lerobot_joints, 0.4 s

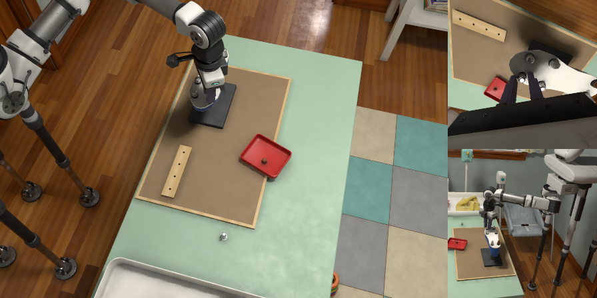R joints -66 111 86 97 69 91 -58, 733 128 180, 0 0 -100, -44 90 0, 23. Torso joints 555. Camera 865 -550 1051, -7 51 -86, 99 14 0
{"j1.pos": -65.5, "j2.pos": 110.8, "j3.pos": 86.4, "j4.pos": 96.7, "j5.pos": 68.8, "j6.pos": 91.1, "j7.pos": -58.0, "grip.pos": 21, "t1.pos": 555.0}

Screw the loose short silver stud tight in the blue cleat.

{"j1.pos": -65.6, "j2.pos": 110.5, "j3.pos": 85.9, "j4.pos": 96.7, "j5.pos": 69.0, "j6.pos": 91.3, "j7.pos": -111.9, "grip.pos": 21, "t1.pos": 553.7}
